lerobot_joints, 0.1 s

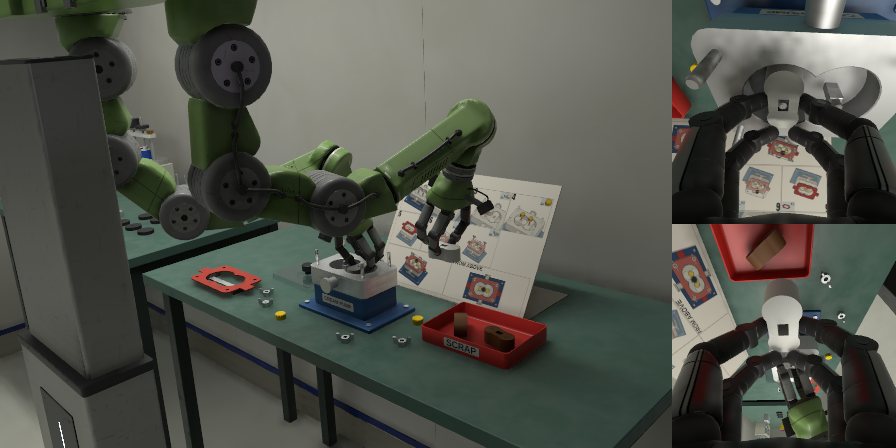R joints 15 -4 61 56 133 159 -75, 514 -227 1051, 1 34 -94, -100 0 -1, 22, tips 18 -19 146, 18 19 146, -18 10 144, -18 -10 144. L joints -32 -4 37 76 133 114 84, 511 -23 966, 33 0 -95, -1 100 0, 23, tips 18 19 147, 18 -20 147, -18 -12 145, -18 13 145. Torso joints 841. Base. Camera -444 -1004 1465, 64 71 -29, 73 -68 -7
{"right_j1.pos": 14.9, "right_j2.pos": -3.8, "right_j3.pos": 61.2, "right_j4.pos": 56.0, "right_j5.pos": 132.6, "right_j6.pos": 158.5, "right_j7.pos": -74.7, "right_grip.pos": 18, "right_thumb_x.pos": 18.1, "right_thumb_y.pos": -19.4, "right_thumb_z.pos": 146.4, "right_index_x.pos": 18.4, "right_index_y.pos": 18.9, "right_index_z.pos": 146.1, "right_middle_x.pos": -18.4, "right_middle_y.pos": 9.9, "right_middle_z.pos": 144.2, "right_ring_x.pos": -18.4, "right_ring_y.pos": -10.1, "right_ring_z.pos": 143.9, "left_j1.pos": -32.4, "left_j2.pos": -3.8, "left_j3.pos": 36.6, "left_j4.pos": 76.4, "left_j5.pos": 132.5, "left_j6.pos": 113.6, "left_j7.pos": 83.9, "left_grip.pos": 18, "left_thumb_x.pos": 18.0, "left_thumb_y.pos": 18.6, "left_thumb_z.pos": 146.8, "left_index_x.pos": 18.4, "left_index_y.pos": -20.4, "left_index_z.pos": 146.8, "left_middle_x.pos": -18.4, "left_middle_y.pos": -12.5, "left_middle_z.pos": 145.0, "left_ring_x.pos": -18.4, "left_ring_y.pos": 12.5, "left_ring_z.pos": 145.1, "t1.pos": 841.3, "forward.pos": 0.0, "left.pos": 0.0, "turn_left.pos": 0.0}

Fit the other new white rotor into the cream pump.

{"right_j1.pos": 14.8, "right_j2.pos": -3.8, "right_j3.pos": 61.3, "right_j4.pos": 56.0, "right_j5.pos": 132.5, "right_j6.pos": 158.6, "right_j7.pos": -74.7, "right_grip.pos": 6, "right_thumb_x.pos": 18.1, "right_thumb_y.pos": -11.3, "right_thumb_z.pos": 143.5, "right_index_x.pos": 19.4, "right_index_y.pos": 7.7, "right_index_z.pos": 142.1, "right_middle_x.pos": -17.4, "right_middle_y.pos": 9.7, "right_middle_z.pos": 143.8, "right_ring_x.pos": -17.4, "right_ring_y.pos": -9.9, "right_ring_z.pos": 143.8, "left_j1.pos": -32.4, "left_j2.pos": -3.8, "left_j3.pos": 36.2, "left_j4.pos": 76.4, "left_j5.pos": 132.8, "left_j6.pos": 112.9, "left_j7.pos": 84.3, "left_grip.pos": 7, "left_thumb_x.pos": 18.0, "left_thumb_y.pos": 16.6, "left_thumb_z.pos": 146.3, "left_index_x.pos": 18.4, "left_index_y.pos": -16.4, "left_index_z.pos": 145.8, "left_middle_x.pos": -18.4, "left_middle_y.pos": -12.4, "left_middle_z.pos": 145.0, "left_ring_x.pos": -18.4, "left_ring_y.pos": 12.5, "left_ring_z.pos": 145.2, "t1.pos": 841.4, "forward.pos": -0.1, "left.pos": 0.1, "turn_left.pos": 0.0}
